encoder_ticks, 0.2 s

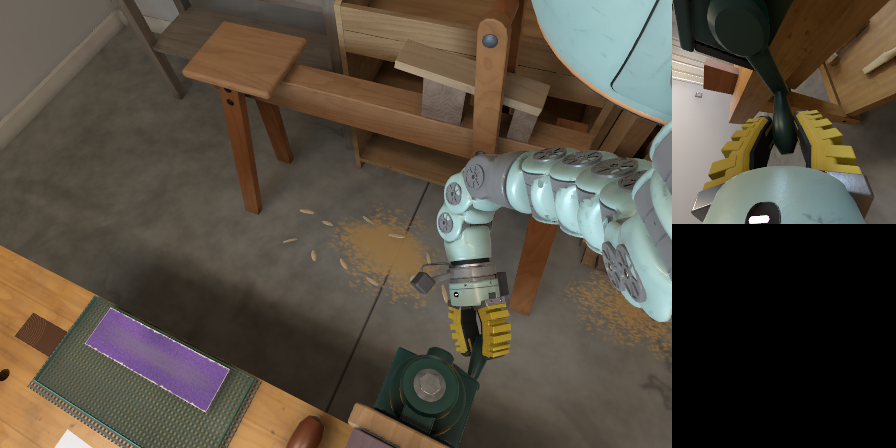R joints 60 -5 27 9 116 -37 87, 245 -72 879, 81 45 -39, -2 -64 -77, 22. Torso joints 760. Camera 442 -120 1545, -39 -31 -86, -43 89 -13
2732,1989,2355,2154,3369,1630,3037,22,760

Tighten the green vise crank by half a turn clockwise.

2712,1992,2349,2144,3347,1612,3073,18,760
